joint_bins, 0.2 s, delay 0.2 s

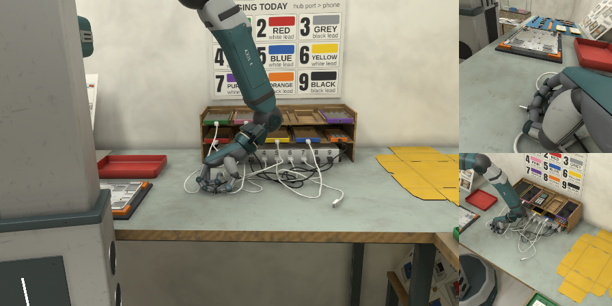R joints 76 91 65 71 -133, 113 -348 817, -51 20 -84, 37 93 0, 0, tips 18 36 106, 21 55 108, 6 43 67. Torso joints 854. Base. Camera -742 -262 1178, 95 -14 -29, -15 -99 -3

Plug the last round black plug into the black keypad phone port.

134 122 139 123 128 1 128 128 128 128 128 128 128 128 127 128 128 128 128
